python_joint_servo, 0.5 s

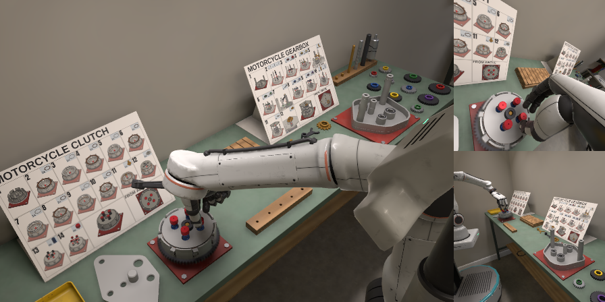R joints -49 -1 113 -62 77 72, 466 280 978, 0 0 -100, 88 -47 0, 28, tips 21 42 177, 34 91 178, 9 91 178, -14 57 94, -30 55 85. Torso joints 415. Base. Camera -198 437 1727, 74 -26 -63, -34 -94 -1
arm.servo_j([-0.859, -0.019, 1.978, -1.081, 1.339, 1.262])
arm.gripper.move(0.028)
arm.move_thumb(0.021, 0.042, 0.177)
arm.move_index(0.034, 0.091, 0.178)
arm.move_middle(0.009, 0.091, 0.178)
arm.move_ring(-0.014, 0.057, 0.094)
arm.move_little(-0.030, 0.055, 0.085)
torso.move(0.415)
base.move(0.000, 0.000, 0.000)

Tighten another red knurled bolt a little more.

arm.servo_j([-0.860, -0.007, 2.012, -1.086, 1.289, 1.314])
arm.move_index(0.034, 0.092, 0.178)
arm.move_little(-0.030, 0.055, 0.084)
